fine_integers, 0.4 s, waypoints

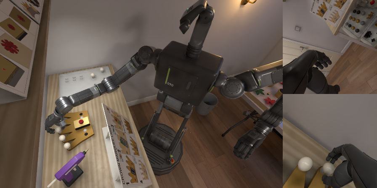R 534 -532 58, -1 0 -100, 80 -61 -1, 38, tips 14 20 125, 24 73 126, 6 73 126, -10 41 59, -22 41 53. L 113 434 162, 36 27 -89, -77 63 -11, 60, tips 15 -9 124, 21 -84 125, 4 -84 125, -12 -85 122, -27 -84 111. Base. Camera 632 90 896, -58 -31 -75, -53 85 5
53368,-53230,5837,-28116,-13937,155,3839,1423,1970,12452,2444,7321,12592,588,7299,12563,-995,4112,5881,-2211,4063,5304,11302,43424,16198,-11805,24101,1243,6006,1535,-930,12436,2098,-8447,12544,413,-8424,12513,-1241,-8513,12160,-2662,-8356,11069,0,0,0

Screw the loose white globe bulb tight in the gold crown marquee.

53405,-53338,5894,-20693,-23639,-10,3926,1478,1975,12454,2443,7370,12591,587,7339,12561,-990,4001,6500,-2149,3961,5845,11377,43409,16200,-11808,24101,1245,5918,1545,-901,12437,2100,-8366,12567,409,-8404,12485,-1244,-8581,12159,-2751,-8684,10918,-37,-77,-2
